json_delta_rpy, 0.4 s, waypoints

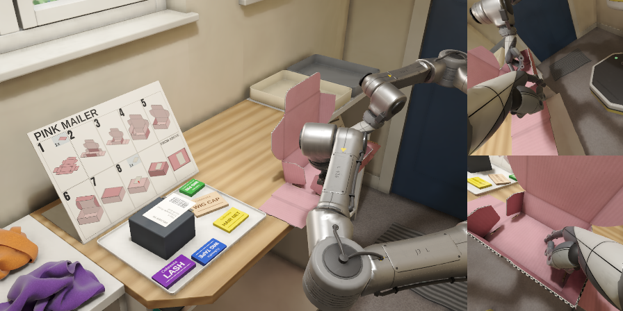R 540 -85 821, -22 29 -93, 98 11 -19, 0, tips 27 86 102, 31 119 131, 5 43 70, -11 41 63. L 504 155 862, 0 10 -99, -4 99 10, 0, tips 27 -85 102, 31 -119 131, 5 -43 69, -11 -40 63. Base. Camera 169 1100 1591, 48 -71 -52, -83 -56 0

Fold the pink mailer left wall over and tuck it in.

{"right": {"position": {"x": -3.3, "y": 0.0, "z": -8.6}, "rotation": {"roll": -0.9, "pitch": 2.6, "yaw": 0.2}, "thumb": {"thumb_x": 0.3, "thumb_y": -0.5, "thumb_z": 0.0}, "index": {"index_x": -4.1, "index_y": -11.6, "index_z": 3.7}, "middle": {"middle_x": 0.8, "middle_y": -0.5, "middle_z": -0.6}, "ring": {"ring_x": 0.0, "ring_y": 0.0, "ring_z": -0.1}}, "left": {"position": {"x": 13.0, "y": 41.9, "z": -5.7}, "rotation": {"roll": -3.1, "pitch": -9.0, "yaw": -7.8}, "thumb": {"thumb_x": -0.1, "thumb_y": 0.0, "thumb_z": 0.0}, "index": {"index_x": -0.1, "index_y": -0.1, "index_z": 0.0}, "middle": {"middle_x": 0.3, "middle_y": 0.3, "middle_z": 0.0}, "ring": {"ring_x": 0.1, "ring_y": 0.0, "ring_z": 0.5}}}
